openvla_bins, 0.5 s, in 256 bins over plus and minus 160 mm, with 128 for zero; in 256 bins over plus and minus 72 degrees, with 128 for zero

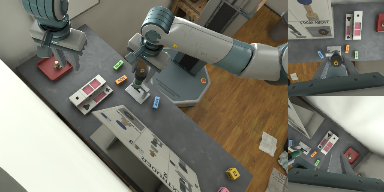R -249 -106 609, -18 36 92, -96 -28 -8, 34. L -11 -82 686, -18 35 92, -80 -59 7, 55. Camera 1543, 18 -36 -92

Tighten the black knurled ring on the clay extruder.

128 128 128 128 128 128 67 128 128 127 127 129 130 64
